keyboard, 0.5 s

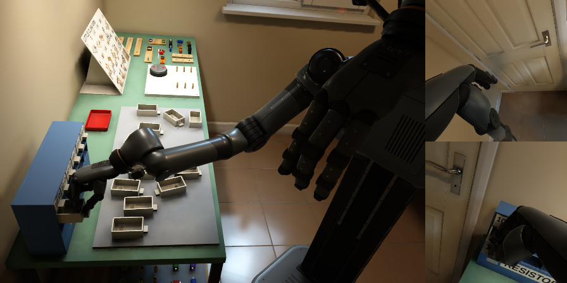R -254 657 546, -23 90 -37, -96 -27 -7, 0, tips 17 39 122, 24 52 125, 6 52 124, -14 43 56. L 160 232 302, 0 100 0, 75 0 66, 96, tips 17 13 122, 29 -106 123, 6 -107 125, -18 -107 121. Camera 812, 6 61 79, 99 -11 0

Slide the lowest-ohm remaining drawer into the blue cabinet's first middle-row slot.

R> r10 w1 i8 e5 j16 thumb -6 -34 17 index 2 26 11 middle 0 17 10
